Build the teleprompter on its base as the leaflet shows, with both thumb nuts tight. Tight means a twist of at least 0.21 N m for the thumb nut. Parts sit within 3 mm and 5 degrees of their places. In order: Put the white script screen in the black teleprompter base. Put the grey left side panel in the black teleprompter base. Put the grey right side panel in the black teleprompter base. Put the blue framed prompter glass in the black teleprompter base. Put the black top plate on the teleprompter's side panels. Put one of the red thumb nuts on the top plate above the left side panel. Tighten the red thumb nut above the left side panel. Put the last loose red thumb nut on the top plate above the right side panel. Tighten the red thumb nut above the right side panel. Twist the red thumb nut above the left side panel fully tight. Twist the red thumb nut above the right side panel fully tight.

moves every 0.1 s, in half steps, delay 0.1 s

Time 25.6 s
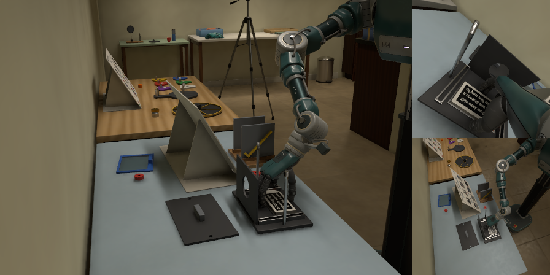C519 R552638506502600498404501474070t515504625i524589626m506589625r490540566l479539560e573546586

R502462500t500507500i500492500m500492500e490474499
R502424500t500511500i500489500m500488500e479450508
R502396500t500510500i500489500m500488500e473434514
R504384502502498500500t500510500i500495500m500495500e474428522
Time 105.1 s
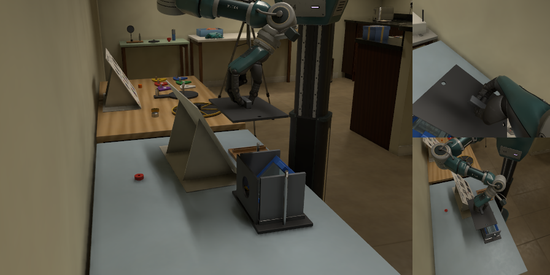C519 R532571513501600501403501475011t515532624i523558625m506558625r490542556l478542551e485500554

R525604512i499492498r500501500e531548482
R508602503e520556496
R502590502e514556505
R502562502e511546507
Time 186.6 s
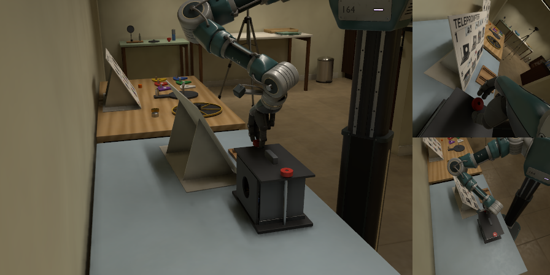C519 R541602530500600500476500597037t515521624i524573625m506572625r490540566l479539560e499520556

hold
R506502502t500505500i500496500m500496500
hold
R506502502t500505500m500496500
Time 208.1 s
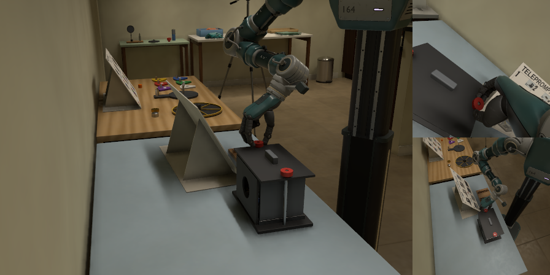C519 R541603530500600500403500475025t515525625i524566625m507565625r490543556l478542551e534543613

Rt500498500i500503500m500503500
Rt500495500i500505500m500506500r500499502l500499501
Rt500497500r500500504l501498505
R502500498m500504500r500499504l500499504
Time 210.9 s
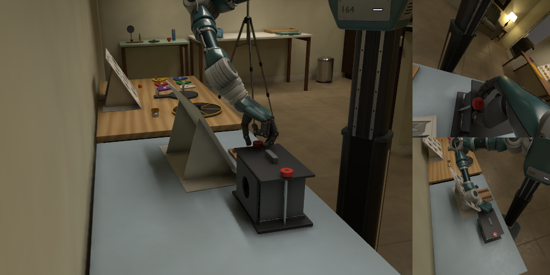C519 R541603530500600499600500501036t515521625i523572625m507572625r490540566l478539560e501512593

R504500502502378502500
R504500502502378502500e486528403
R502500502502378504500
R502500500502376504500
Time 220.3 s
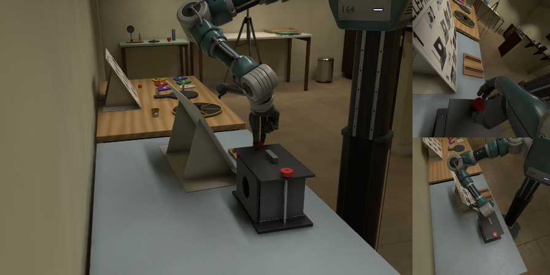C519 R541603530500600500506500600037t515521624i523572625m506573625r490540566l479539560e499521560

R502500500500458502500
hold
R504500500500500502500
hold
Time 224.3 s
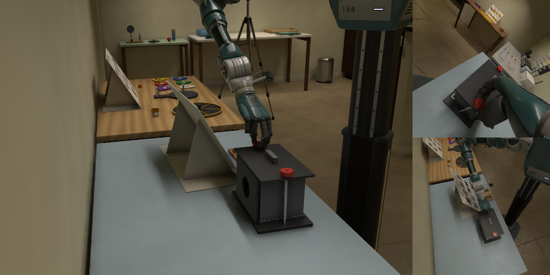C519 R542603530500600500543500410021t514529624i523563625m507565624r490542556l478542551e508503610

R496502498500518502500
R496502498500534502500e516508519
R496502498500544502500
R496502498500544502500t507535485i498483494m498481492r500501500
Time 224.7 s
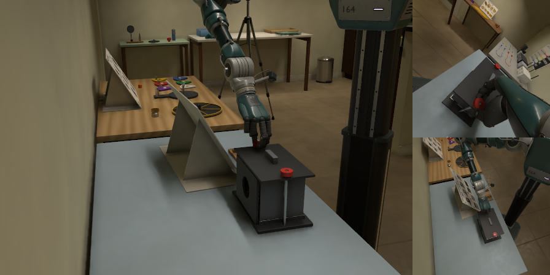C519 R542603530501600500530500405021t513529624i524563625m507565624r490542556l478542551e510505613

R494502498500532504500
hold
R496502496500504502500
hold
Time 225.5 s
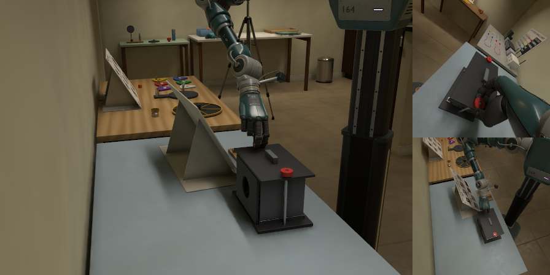C519 R542603530501600500507500400019t513530624i526563625m505564624r490543556l478542551e512506615

R498502498500562502500
R496502498498540504500
R496502498
hold
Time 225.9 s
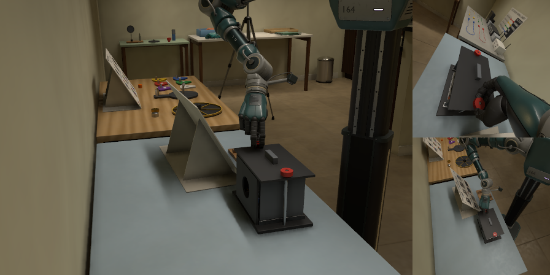C519 R542603530500600499480499402019t512530624i525563625m505564624r490543556l478542551e514510617

hold
R496502498502522502500
R496502498502538502500t512535484
R496502500500532502500
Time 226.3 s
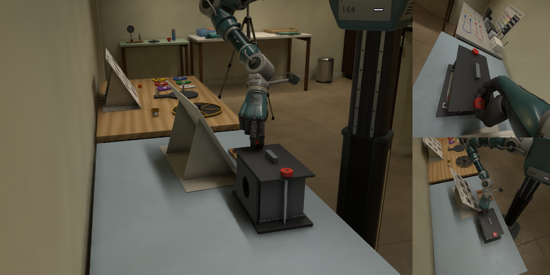C519 R542603530500600500468500405019t512530624i525563625m505564624r490543556l478542551e516513617

hold
hold
hold
R496502500502522502500t513535484i495481492
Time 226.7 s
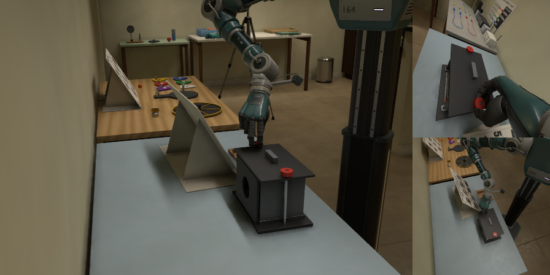C519 R542603530500600499463499407019t512530624i525563625m505564624r490543556l478542551e516514617

R496502500502538502500
R496502500500532502500
hold
hold
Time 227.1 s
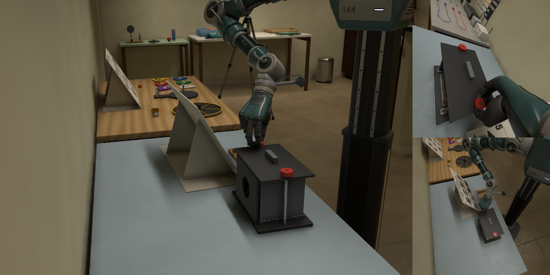C519 R542603530500600499448499415020t513529624i524563625m505564624r490543556l478542551e519518617

hold
Rt507519494i498490497m501491497
Rt499500500i500499500m500499500
Rt500499500i500501500m500501500
Rt501499500i499502500m499501500
Rt501499500i499501500m500502500
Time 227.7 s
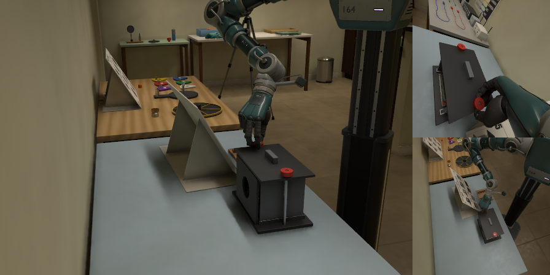C519 R541603530500600499447499415025t513527624i525566626m505565625r490543556l478542551e519518617

Rt500498500i499501500m500503500
Rt500491500i500508500m500509500r500498503l500498503
Rt501490500i500512499m501510500r500497504l500499503
Rt502493500i500508499m501506500r500497504l501498506
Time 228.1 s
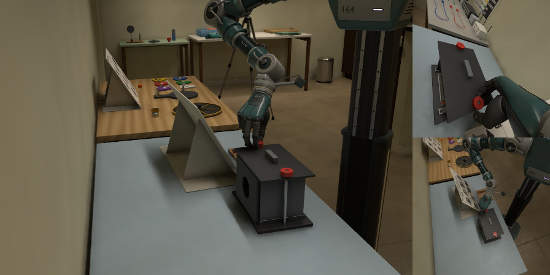C519 R541603530499600500447499415040t513519624i524574625m505574625r490541559l478541553e519519617

Rt501498500i500502500r500499505l501500503
Rt501500500m501500500r500500504l500500503
Rr500501503l500500502
R502486498502492500500r500500502
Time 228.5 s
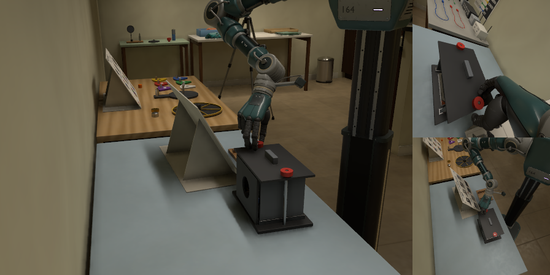C519 R541603530499600500447499415044t515517624i524576625m506576625r490540564l478540557e519519617

R504462496502478500500r500500502
R505446490500462500500l500500501
R506448479500448500500
R509464467502440500500
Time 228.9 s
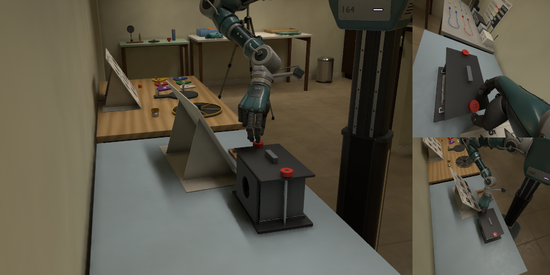C519 R541595529499600500469500405044t515517624i524576625m506576625r490540566l478540559e514509617

R511480455502438500500l501499501
R512492449500438500500
R514498447500436498500
R514502447500436498500
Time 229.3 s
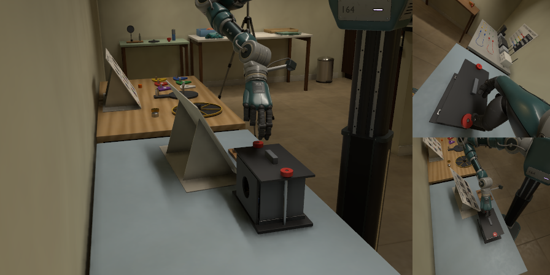C519 R543592519499600501512501401044t515517624i524576625m506576625r490540566l479539560e511511612

R514502447500436500500
R514504449500436500500
R516504449500436500500
R516502449500436498500
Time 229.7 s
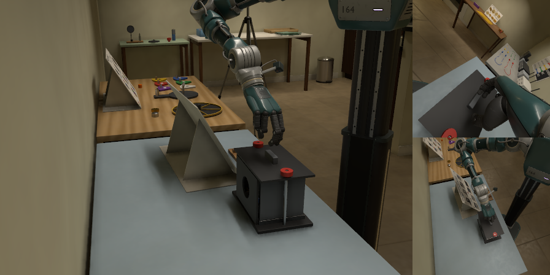C519 R545594508499600500554501416044t515517624i524576625m506576625r490540566l479539560e506518600

R518502448500436498500
R516502449500436500500
R518502448500436500500
R516502449500436500500
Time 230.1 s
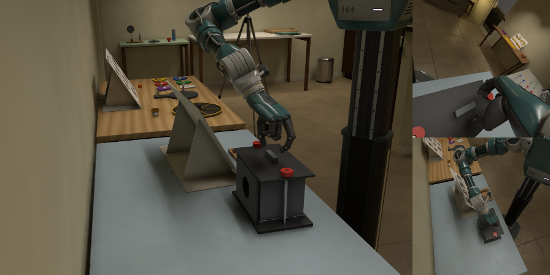C519 R548594498500600500585500448044t515517624i524576625m506576625r490540566l479539560e504526583

R516504449500436500500
R516504449500438500500
R516502449500438500500
R514506451500438502500
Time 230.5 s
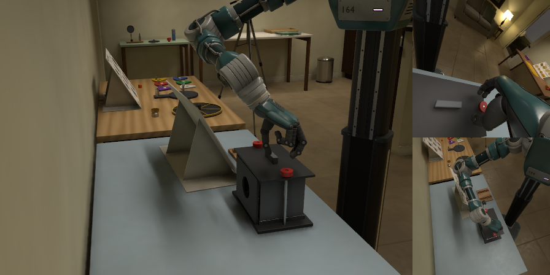C519 R551595487500600500599500490044t515517624i524576625m506576625r490540566l479539560e505532562

R513512457500442502500
R512512469500456502500
R507506483500478500500
hold
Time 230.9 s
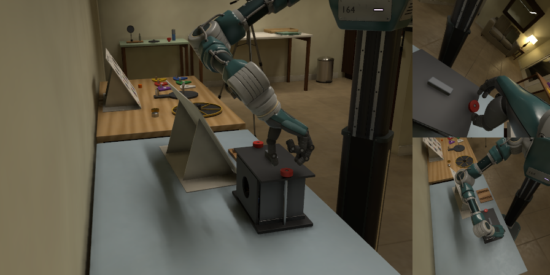C519 R552597480500600500598500521044t515517624i524576625m506576625r490540566l479539560e508534548

hold
R502500502500500502500
hold
hold
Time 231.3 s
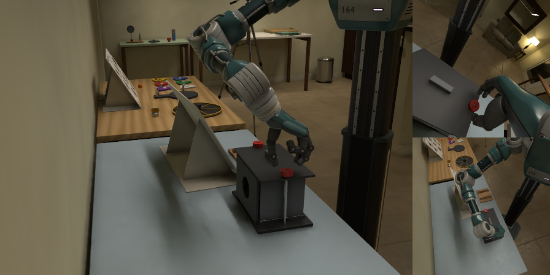C519 R552597481499600500598501521044t515517624i524576625m506576625r490540566l479539560e508534548

hold
hold
R504508502
R506518502500500498500
R506526502
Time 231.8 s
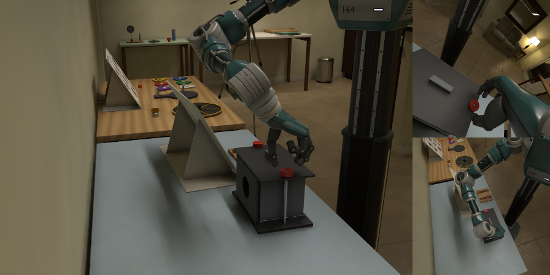C519 R552599481499600500598501521044t515517624i524576625m506576625r490540566l479539560e508535548

R504526500
R504522500
R504514500
hold
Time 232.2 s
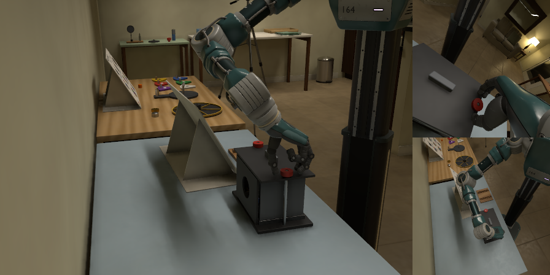C519 R553603481500600500598500521044t515517624i524576625m506576625r490540566l479539560e509537547

hold
hold
Rt500505500i500495500m500496500
hold
Ri500495500m500496500
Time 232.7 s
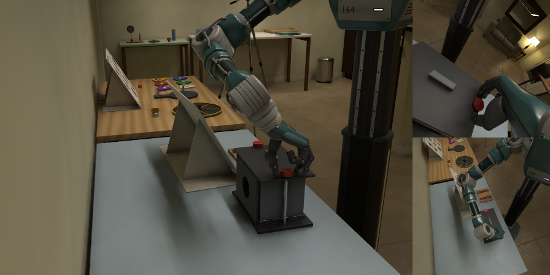C519 R553604481500600500598500521037t515520624i524572625m506573625r490540566l479539560e509537547

Rt500504500i500495500m500496500
Ri500495500m500496500
Rt500503500i500495500m500496500
Rt500499500i500495500m500496500
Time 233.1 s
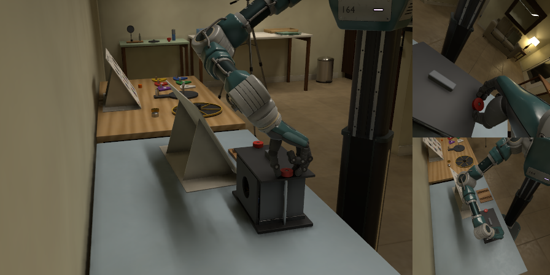C519 R553604481500600500598500521029t515523624i524566625m506568625r490540566l479539560e509537547

Ri500495500m500496500
Ri500495500m500496500
Ri499500500m500496500
R502502500500520500500m500496500
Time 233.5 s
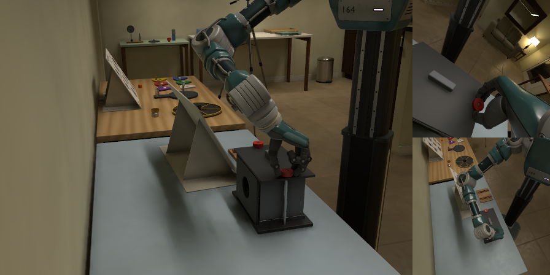C519 R553604481500600500598500521026t515522624i524563626m506563625r490540566l479539560e509537547

R500502500500554500500m500495500e490500547
R500502502500580500500t501514498i499491498m500495498r500500499l500500499
R498502502500590500500t503528492i498484495m499489494r500500497l500500497
R498502502500592500500t504537485i497480492m499483491l501500497
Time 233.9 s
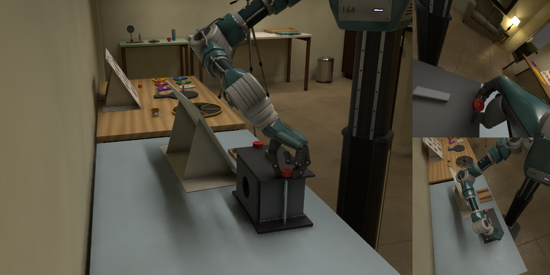C519 R553604481500600500597500474022t513525624i524562626m506562625r490540565l479539558e508537559

R500502500500592502500t506535486m499483491r500500497
R500500500500572500500t507535486i497479492m499481491r500500497l501501497
R500500500498538500500t508535486
Rt509535485r500500497l500500498
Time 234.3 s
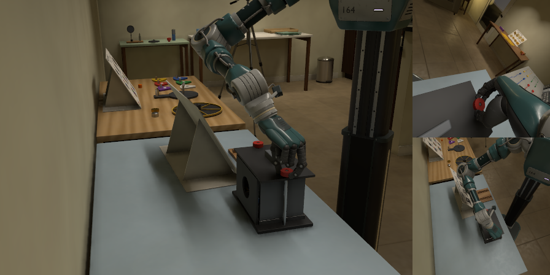C519 R553604480501600500574499433020t512527624i526560625m506562625r490540561l479540555e508538570

Rr500501497l500500498
hold
R502502502500520502500
R502502502502556502500t510535485r500501498l500501498
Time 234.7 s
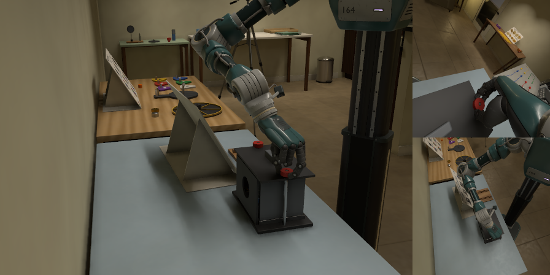C519 R553604480500600500571500429019t512527624i527560625m506562625r490541558l479540553e509538571

R500502502500564500500
R500502504500540500500
Rt510535485i493479491r499501499l500501499
R502502502
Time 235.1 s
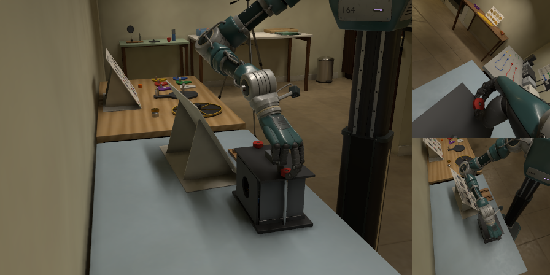C519 R553604480501600500547499412020t513527624i525561626m506562625r490541556l478541551e511541576

hold
R502502504500520502500
R502504506502554502500
R502502506502562500500
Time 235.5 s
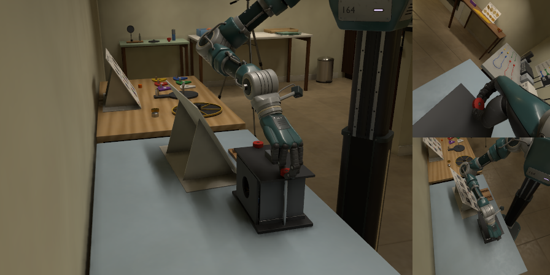C519 R553604480500600500533500406021t518527624i520563626m505561625r490542556l478542551e514544578

R502502506500540500500
Rt504535485m500483492r500501500
hold
hold
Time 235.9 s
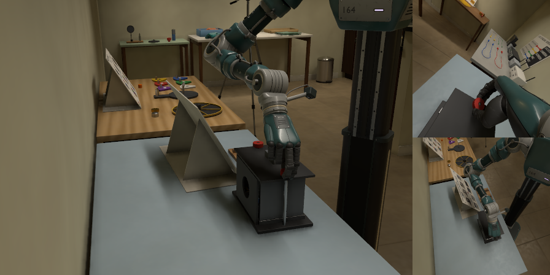C519 R552604480501600499516499401021t517527624i520564626m505561625r490543556l478542551e518547581

R504502506502520502500t503535485
R504502506502536500500
R502502506502532500500
hold
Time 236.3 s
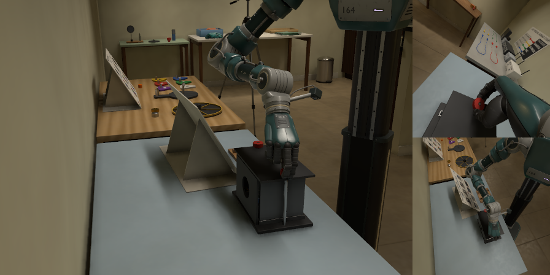C519 R552604480501600499500499400021t514527624i519564626m506562626r490543556l478542551e522551582

hold
hold
R504502506502520500500
R504502506502536500500
